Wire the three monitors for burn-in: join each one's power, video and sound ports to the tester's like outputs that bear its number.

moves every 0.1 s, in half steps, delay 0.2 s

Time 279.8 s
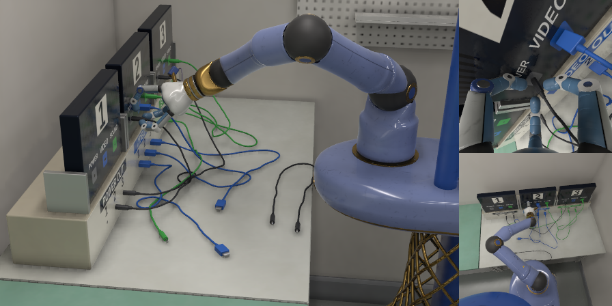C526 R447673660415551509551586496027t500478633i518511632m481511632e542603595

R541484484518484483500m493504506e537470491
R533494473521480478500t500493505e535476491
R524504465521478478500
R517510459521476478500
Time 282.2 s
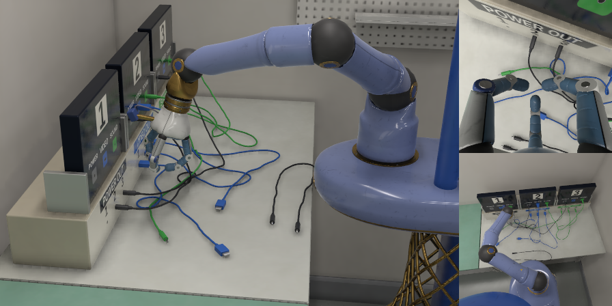C526 R463686611474596492526515595024t500480633i517510633m483510632e551604585

R502520458499466486500e479522505
R500522459497466486500
R499528461497464486500
R500532467497466486500
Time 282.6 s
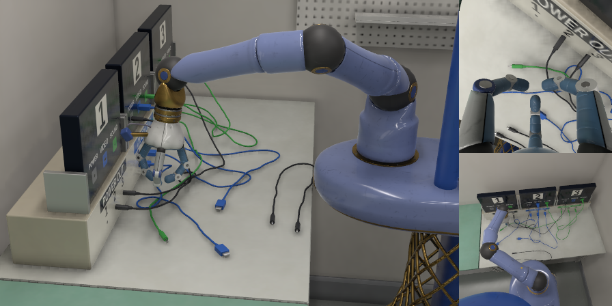C526 R464690602488599488503513599024t500480633i517510633m483510632e546607586

R501534473495468489500
R501532481494474491500
R501530487497484495500
R500522494497492497500
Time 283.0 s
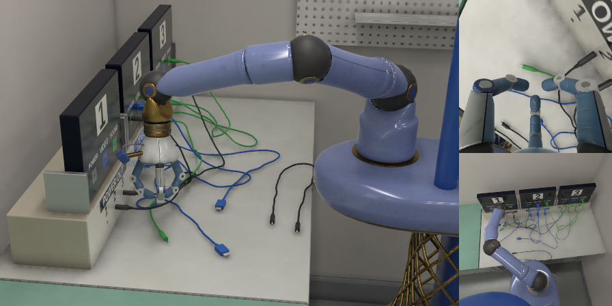C526 R464697594501599485480515597024t500480633i517510633m483510632e540613589

R500510498
hold
hold
R501508498491500498500
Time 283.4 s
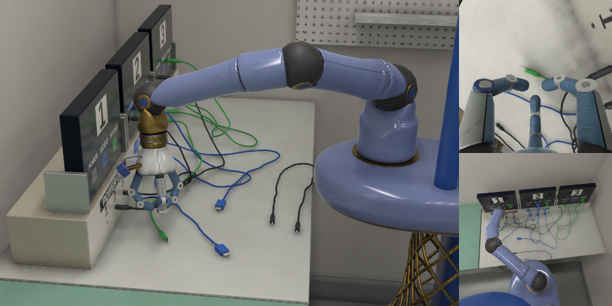C526 R464702592506598483472518594024t500480633i517510633m483510632e537616590

R501518498480498495500
R501524498473498492500e470512530
R503528497469498491500e466518535
R505530495467496490500e465522540
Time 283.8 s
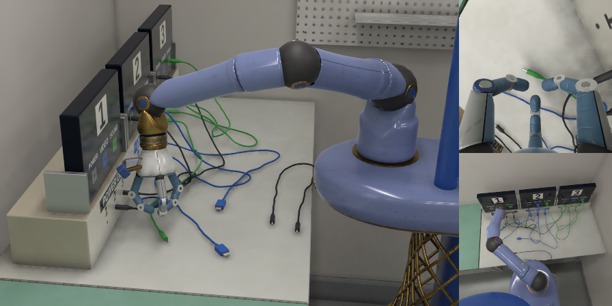C526 R465703592508597476472525593024t500480633i517510633m483510632e535617593

R503530495469496491500
R502534493476498494500
R504540493484500496500
R502536493491500498500
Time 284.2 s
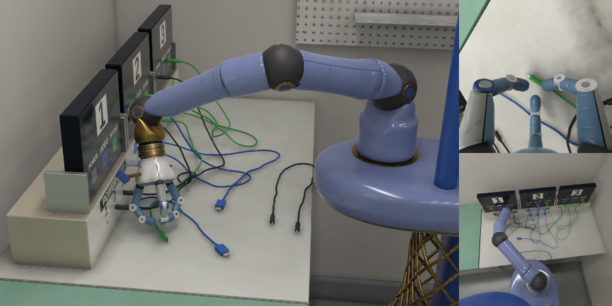C526 R465709590515589456472546584024t500480633i517510633m483510632e528621600

R500526494
R503516495i500501500
Rm500502501
Ri500503501m499503502
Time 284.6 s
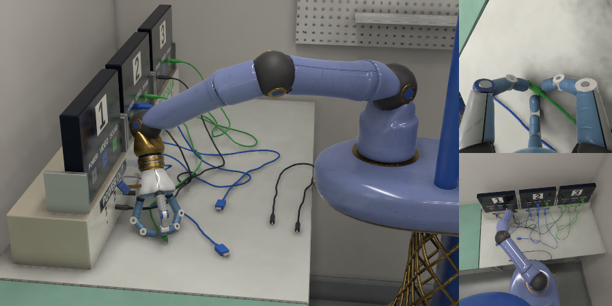C526 R466716589516585450473553580022t500480633i517508632m483508631e525625603

Ri500504502m499504503
Rt500503500i498502502m501502502
Rt500506500i496500502m503501502
R503514495i496500501m504500501
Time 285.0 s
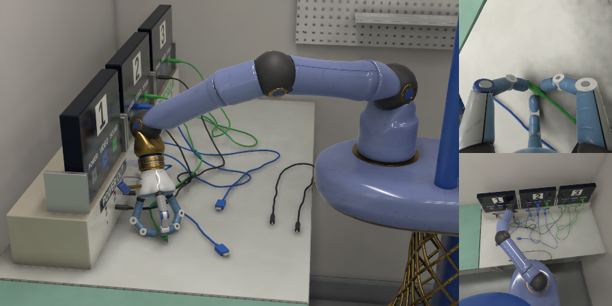C526 R466716589516585450473552581022t500480633i517508632m483507631e526625603

Rt500500499i495500501m504500501
Rt500499500i495499500m504500501
Rm504500501
Rt500503499i495500497m505501498
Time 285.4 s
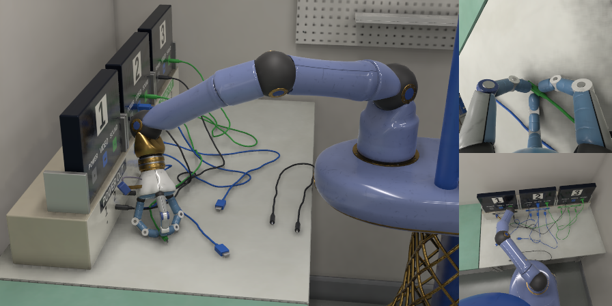C526 R466716589516585450473553580014t500484632i513505632m486505632e526625603

hold
hold
R501506498
R501498498
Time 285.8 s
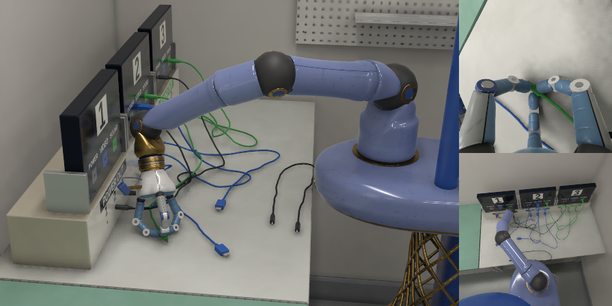C526 R466716589517585450473553580012t500483631i511504631m487504632e526625603

R500488498t500503499i496499498m505500497
R500476500i495498497m506498496
R500468502i494498497
R500466502t500501499i493498496m507497495
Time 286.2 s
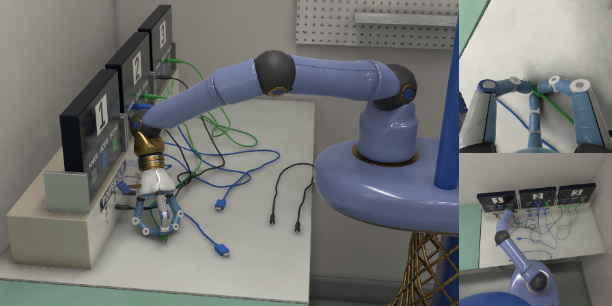C526 R466714588517585449473553580010t500486631i511505631m488505631e526624603

R500478500t500502499i493498496m508497495
R500492500i492497495m509497494
Rt500502499
Ri490497494m510496493
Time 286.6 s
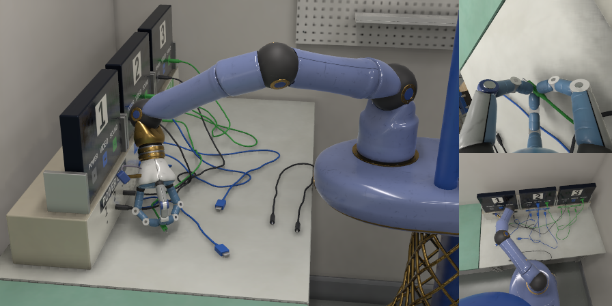C526 R466709588517585449473553580009t500487630i511504631m488505631e527621603

R500498502t500502499i490497493m511496492
R497490513i489496493m512496492e497502503
R494480526500502500500t500503500i488496492m513496491e498496507
R498474533500510498500i487496491m513495490
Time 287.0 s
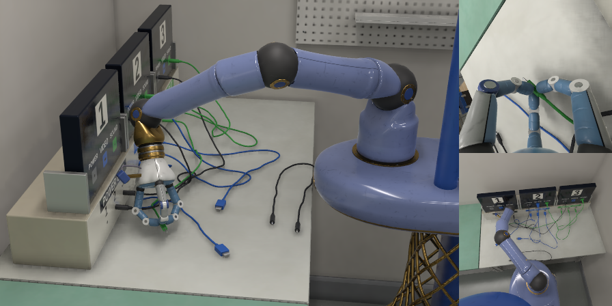C526 R466709589517585449473553580009t500488629i511504631m487504631e527621603

R504472532498522499500i487496490m514495489
R519470520496532499500t500503499i486496489m515495488
R533468508496536499500i485495488
R543470500496536499500t500503499i484495488m516494487
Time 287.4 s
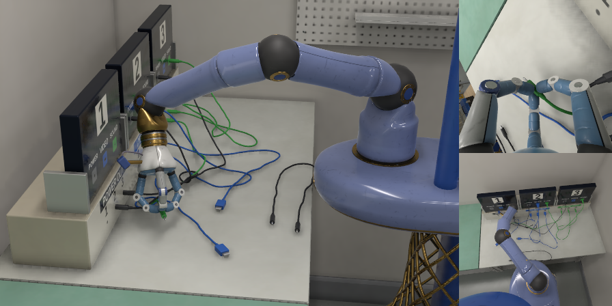C526 R467702595509583446485555582008t500489629i511504632m488504632e529614604

R544474495496536499500i484495487m517494486e551444475
R544474493496536499500t500504499i483495486m518493485
R544470493496538499500i482494485m518493484
R543466498496538499500m519493484
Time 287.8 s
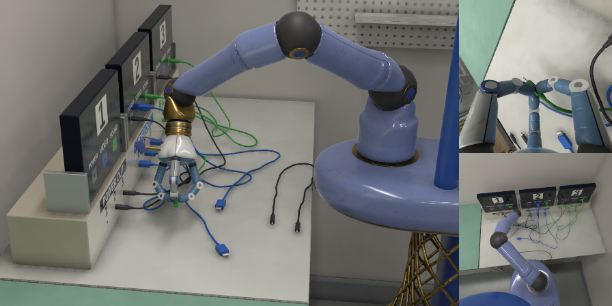C526 R474697595496582442505558581007t500489628i511504632m488504631e537604601

R540464502496536501500t500504499i481494484m520493483
R532462511496536501500i480494483m520492482e560448500
R523460519496536501500t500505499i479493482m521492481e554454503
R511460526496536501500i479493481m521492480
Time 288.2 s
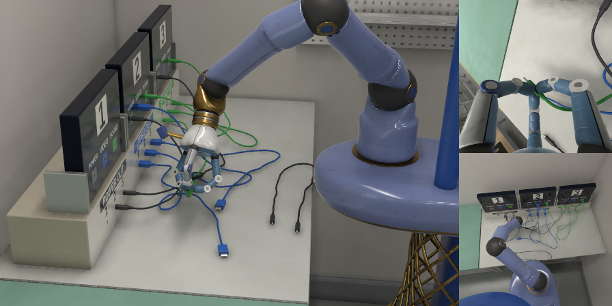C526 R483689595477579443530561573007t500490628i511504632m488504631e553588599

R499464531496538501500
R492468533497538503500
R486468534497536503500
R480472534497536503500e526484506
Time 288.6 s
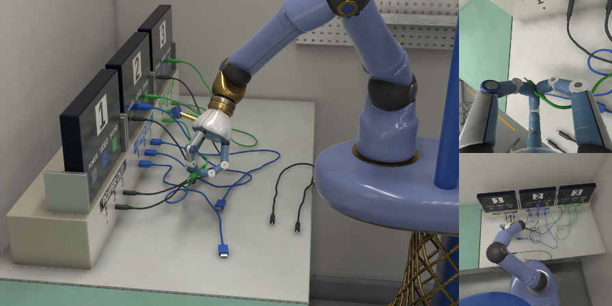C526 R484682601463577448545564562007t500490628i511504632m488505632e560582601

R473476533499538502500t500504499i479494481e522490499
R468480531499538504500t500504500e517494496
R466484529497538505500
R461490526497538505500t500503500
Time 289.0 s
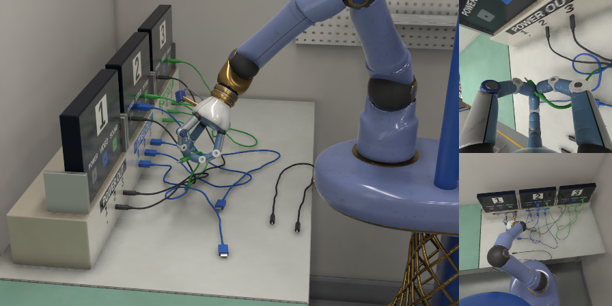C526 R477675609446575460560567544007t500490629i511504632m488505632e566577603

R458496521499538504500
R455500519500538506500
R454502515500538506500
R454504514500538506500e493528465
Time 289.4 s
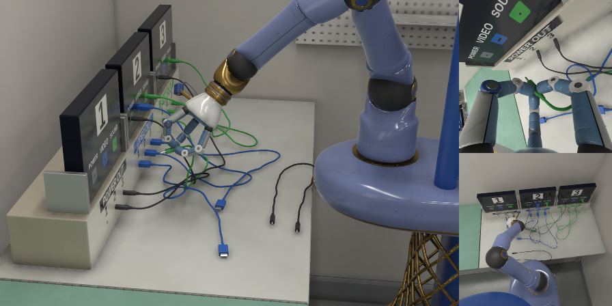C526 R469674614436573473567569527007t500490629i511504632m488505632e567578601

R451502512500538506500t500502501i479494481m522493480e491530463
R451502510501538506500
R451502508501538506500
R456502505501532506500
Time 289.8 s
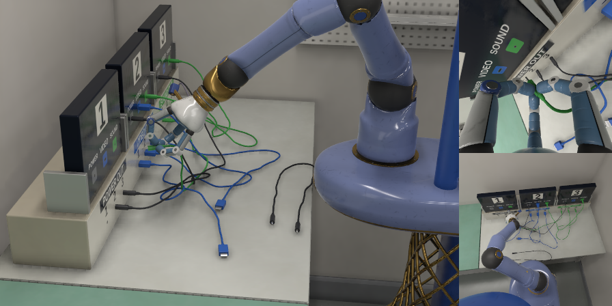C526 R459675618429570492569572507007t500490629i511504632m488504631e565583595

R461502501501526504500t500501501i479495482m521493480
R467500502500514502500
R473498500m521494481
R484498500t500501502
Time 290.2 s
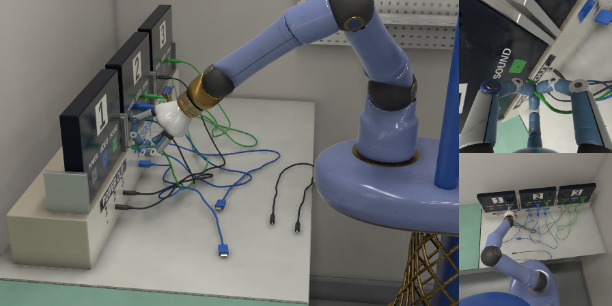C526 R449675619427568508567574492007t500490629i511504632m488504631e560587594

Rt500500502
hold
Ri480496483m520494482
R500502500500502502500m520495482
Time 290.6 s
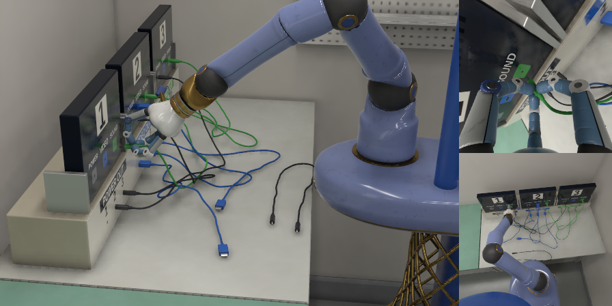C526 R447675619427568508567574492007t500489630i511505632m488505631e558587595

R495504503500504510500i481496484
R486500503502504518500
R484496502504502516500i481497484
R488496503t500501500
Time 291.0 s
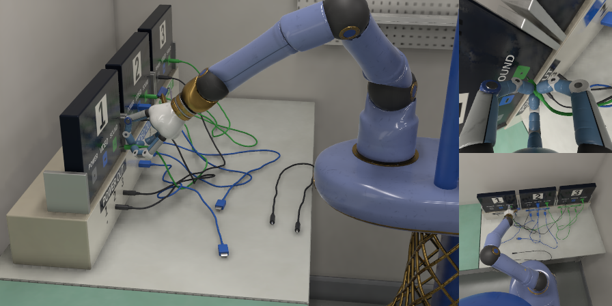C526 R446676620424564510564577491008t500489631i511505631m488505631e558591591

R488498503m519495483
R490500500
R492500500i480496482m520494481
R496500501i479495482m522493479
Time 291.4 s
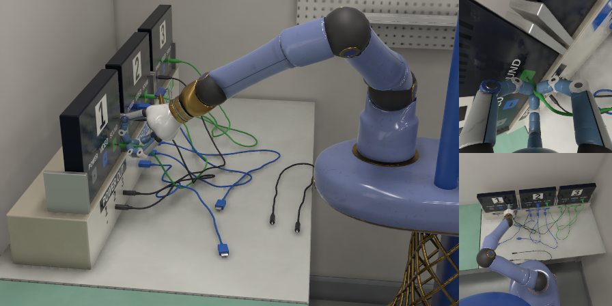C526 R443675620421560511560580492008t500489631i511505631m488505631e558597584

Rt500502500i478494481m523493478
Rt500503500i478494480
Ri478494481m522493479
R494502501499500502500
R490500502500500506500i479495481
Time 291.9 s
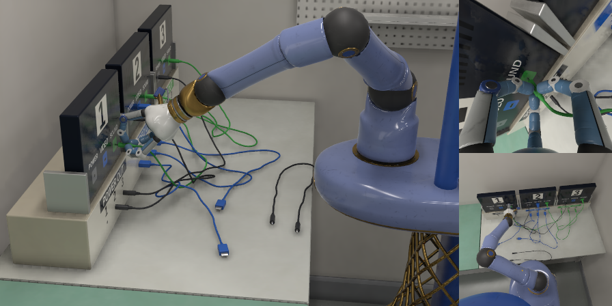C526 R443675620421560511559580492008t500489630i511505631m488505631e558598584

R490500500502500508500
R490500500502500510500i479495482m522493480
R488500501500500510500t500502500
R486500501500500508500
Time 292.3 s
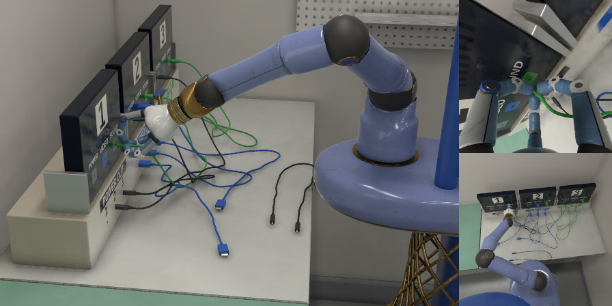C526 R442675620418556511556583492008t500489630i511506631m488505631e558604580

R484500502500500506500
R482500502t500501501
hold
Rm521493481
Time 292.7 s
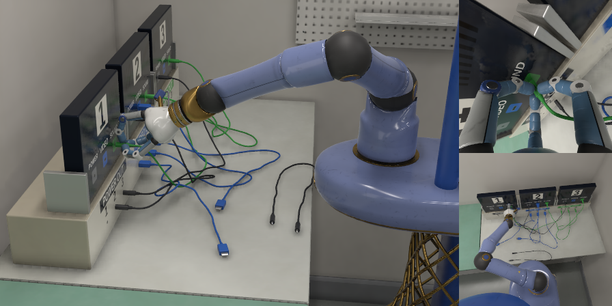C526 R441674621416552511552585492008t500489630i511506631m488506631e558608577

Ri479494483
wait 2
R498500500
R504502501
R504502501
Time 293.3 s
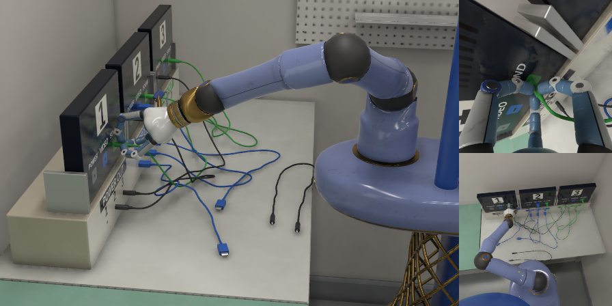C526 R440674621415552511551585493008t500489631i511507631m488506630e558608577

Rt500502500m521493480
Rm522493480
hold
Rt500501500i483495488m516493486
Ri494498496m507498496
Rt500499500i500501500m500501500
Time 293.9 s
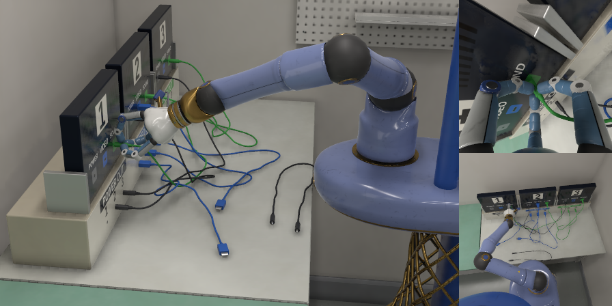C526 R440675621415552511551586492008t500489631i511506631m488505630e558609576

Rt500499500i501501500m499501500
R502500500t500498500i501502500m498502500
Rt500497500i502502500m498502500
Rt500493500i505504500m495504500
Rt500492501i507506501m494505501
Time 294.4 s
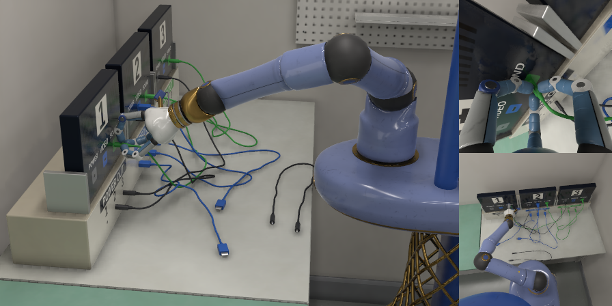C526 R441675621415552511551585492012t500487631i513506631m486506631e558608576

Rt500493501i506504501
Ri503502501m498502501
Rt500497501m499501501
Rt500497501
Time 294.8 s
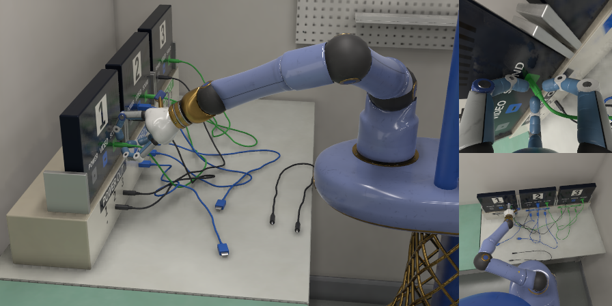C526 R441675621415552511551585492026t500480632i519511632m481510631e559609576

Rt500497502
Rt500497502
Rt500497502
hold
Rt500496501
R498498500t500500501i498499500m502499500
R504490499t500502500i498499499m503499499
R512480499t500506498i492496496m508496496
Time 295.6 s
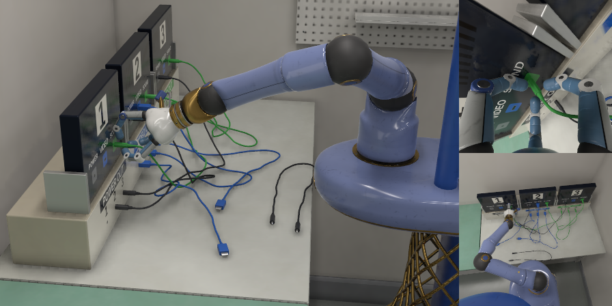C526 R441675620415552511551586492028t500478632i519511632m481511632e559609576

R531470499t500511494i487492491m513493491
R546464495t500510494i487493492m512493492
R560462491t500496503i505503504m495503504
R566464492t500492505
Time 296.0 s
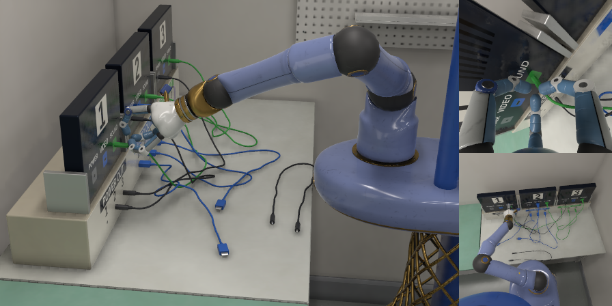C526 R446670620415552511551586492008t500486629i510506627m490506627e562605577

R560472493
R546480495
R524488498
hold
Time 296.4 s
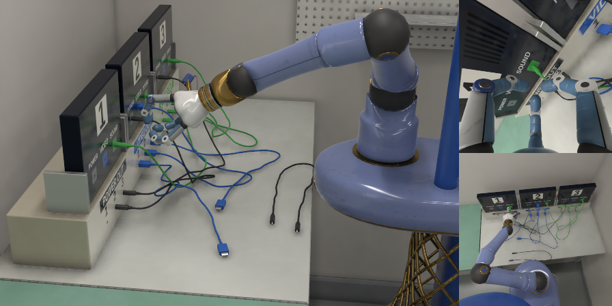C526 R459663618415552511551586492022t500480632i516510632m484510632e575596576

hold
hold
B499499500
B492496500
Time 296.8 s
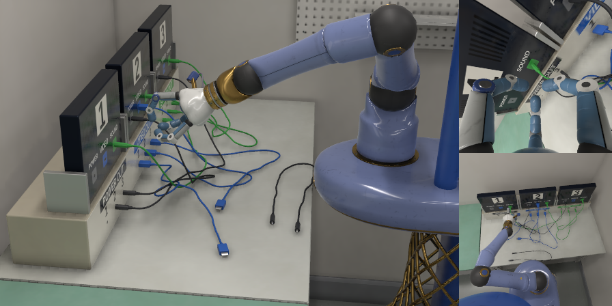C526 R460662618415552511551585492024t500480632i517510632m483510632e579594577

B479490500
B468483499
B462480499
R500500502 B464481499
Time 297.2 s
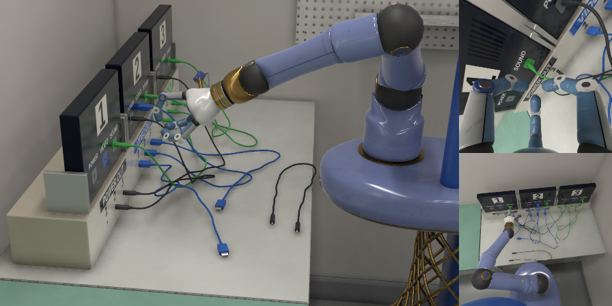C526 R469662621415552512551585492024t500480632i517510632m483510632e587594580

B473486499
B486493500
hold
hold
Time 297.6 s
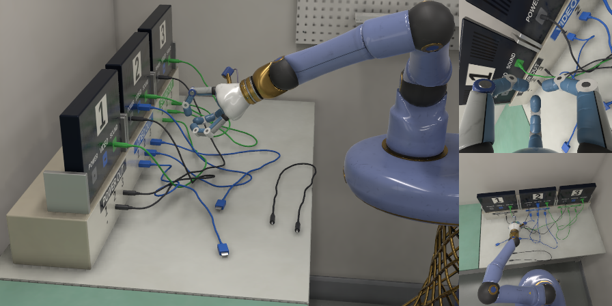C526 R481662627415552512551586492024t500480632i517510632m483510632e599594584

hold
hold
hold
R510504498503494495500
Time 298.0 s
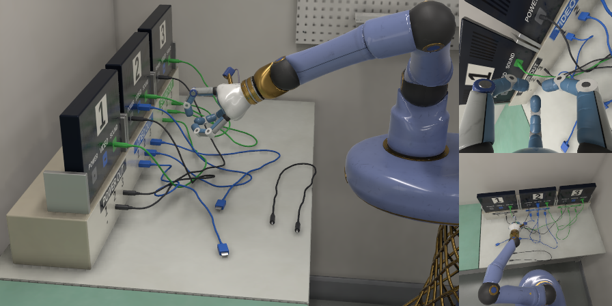C526 R481662626415552512551585492024t500480632i517510632m483510632e599594585

R522510497508488490500
R535516493510482483500
R543522489511478479500
R547524488513476478500
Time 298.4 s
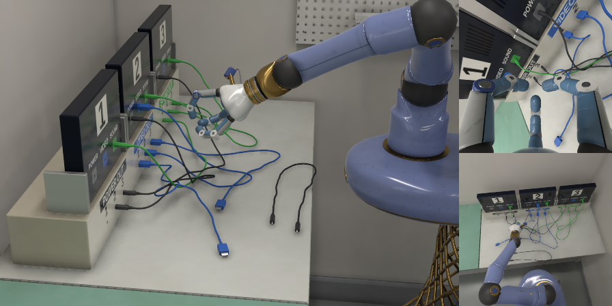C526 R484664626417556509556583499024t500480632i517510632m483510632e600592586

R547526488513472478500
R547526490511470479500
R548528492511470479500
R549528490509470479500
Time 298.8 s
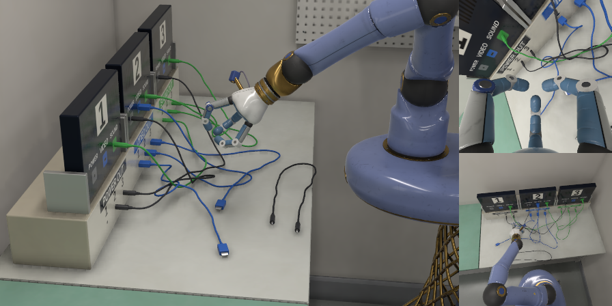C526 R494670623426567500566573518024t500480632i517510632m483510632e603584593

R547528488509470479500
R545526491508468482500
R545526491506468484500e495488520
R547526490504466484500e493492514
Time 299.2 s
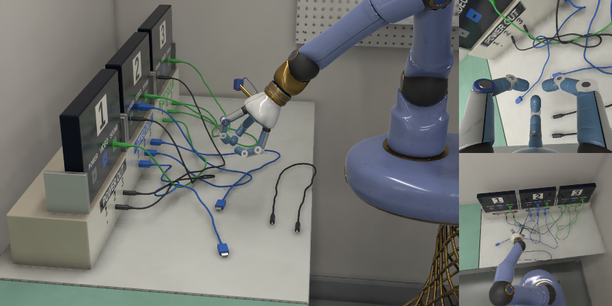C526 R505676620438577490569561538024t500480632i517510632m483510632e603577601

R547526488504466484500
R545526491502466485500
R545526491503464487500
R548526492501464487500
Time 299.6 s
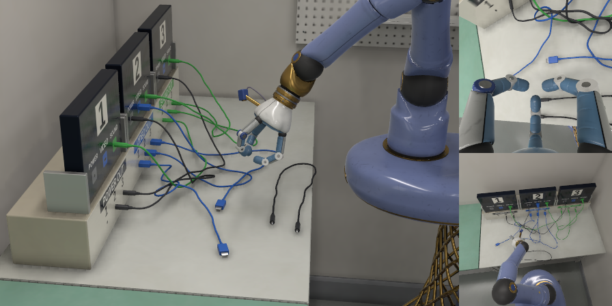C526 R515682617450584479563552557024t500480632i517510632m483510632e602575605

R549526492499464488500
R547526490498464490500
R547528488496464491500e475510498
R549528488496464491500e472512495
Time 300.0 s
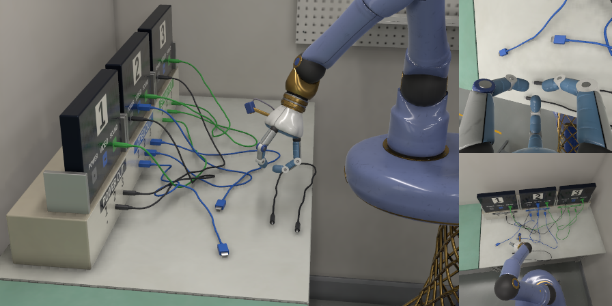C526 R526687615464588468550547573024t500480632i517510632m483510632e599574608

R547528490494464493500e468512498
R545530491492464494500e460516496
R543534489490464494500e452524491
R533538485491466496500e447532486
